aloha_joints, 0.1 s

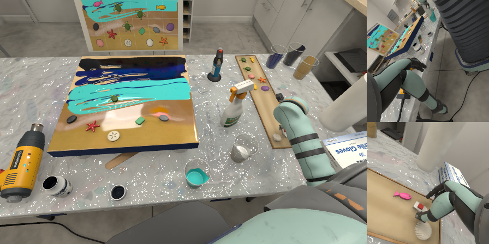R joints -9 31 23 109 39 -125 149, 268 -589 39, 22 -13 -97, -51 -86 0, 27, tips 13 12 105, 13 66 105, 6 37 62. L joints -21 68 21 90 139 -99 -53, 270 518 101, -7 -3 -100, -41 91 0, 81, tips 13 16 100, 18 -95 101, 3 -95 102. Torso joints 257. Base. Head -25 50. Camera 116 -32 612, 49 -27 -83, -42 -91 5
[-0.361, 1.179, 0.365, 1.572, 2.429, -1.724, -0.920, 1.00, 0.013, 0.016, 0.100, 0.018, -0.095, 0.101, 0.003, -0.095, 0.102, -0.158, 0.534, 0.406, 1.904, 0.679, -2.182, 2.603, 0.33, 0.013, 0.012, 0.105, 0.013, 0.066, 0.105, 0.006, 0.037, 0.062, 0.257, 0.000, 0.000, 0.000, -0.435, 0.874]

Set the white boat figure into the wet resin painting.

[-0.361, 1.179, 0.365, 1.572, 2.429, -1.724, -0.920, 1.00, 0.013, 0.017, 0.100, 0.018, -0.095, 0.101, 0.003, -0.095, 0.102, -0.174, 0.542, 0.388, 1.893, 0.661, -2.134, 2.594, 0.27, 0.013, 0.015, 0.105, 0.013, 0.061, 0.105, 0.005, 0.036, 0.063, 0.257, 0.000, 0.000, 0.000, -0.432, 0.873]
